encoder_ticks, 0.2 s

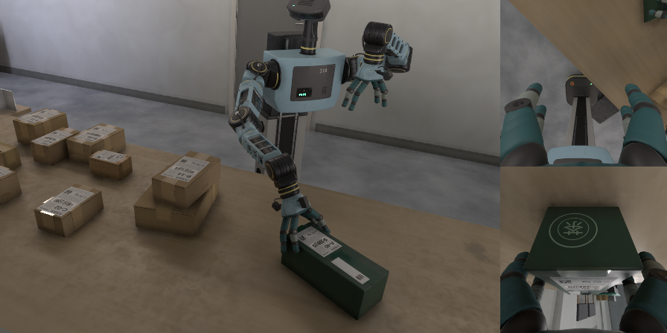R joints 61 33 -44 44 -115 57 69, 721 -347 86, 56 19 -81, -32 95 0, 112, tips 19 -78 125, 19 79 123, -19 66 131, -19 -66 130. L joints 111 2 -76 62 -78 112 -25, 474 -21 380, 0 0 -100, 0 -100 0, 112, tips 19 66 131, 19 -66 131, -19 -66 131, -19 66 131. Torso joints 652. Camera 1486 -890 798, -80 37 -47, 39 92 5
2743,2422,1549,2547,740,2694,2829,112,19,-78,125,19,79,123,-19,66,131,-19,-66,130,3307,2075,1185,2754,1163,3326,1760,112,19,66,131,19,-66,131,-19,-66,131,-19,66,131,652

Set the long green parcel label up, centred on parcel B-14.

2653,2523,1559,2740,740,2706,2918,112,19,-67,130,19,68,128,-19,55,135,-19,-55,134,3307,2076,1186,2756,1163,3326,1762,112,19,66,131,19,-66,131,-19,-66,131,-19,66,131,652
